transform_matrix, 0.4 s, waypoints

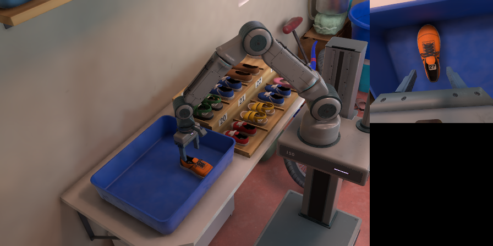R 400 -397 99, -1 1 -100, 100 -4 -1, 71. Base. Camera 1201 318 1076, -59 -53 -61, -59 80 -12
matrix: 0.042 0.999 -0.005 0.400 0.999 -0.042 0.006 -0.397 0.006 -0.005 -1.000 0.099; gripper: 0.071
base: 0.000 0.000 0.000

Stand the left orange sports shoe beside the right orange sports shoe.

matrix: -0.006 1.000 0.000 0.400 1.000 0.006 0.000 -0.399 0.000 0.000 -1.000 0.020
